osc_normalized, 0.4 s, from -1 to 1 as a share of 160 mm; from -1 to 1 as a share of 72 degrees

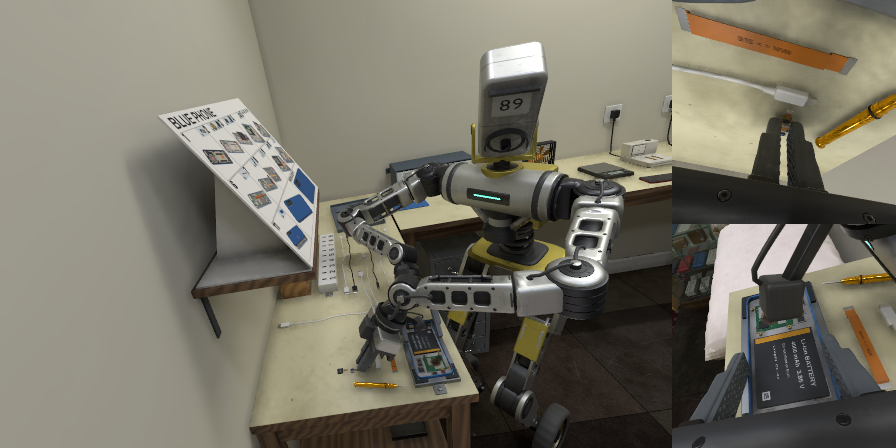R 447 32 33, 50 66 -57, 80 -60 0, 68. L 592 -23 19, 45 -31 -84, 57 82 0, 8. Base. Camera 899 425 612, -51 -75 -41, -77 62 -17

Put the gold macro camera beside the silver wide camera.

[0.000, 0.000, 0.000, 0.000, 0.000, 0.000, -0.24, 0.000, 0.000, -0.005, 0.000, 0.000, 0.000, 0.85, 0.000, 0.000, 0.000]
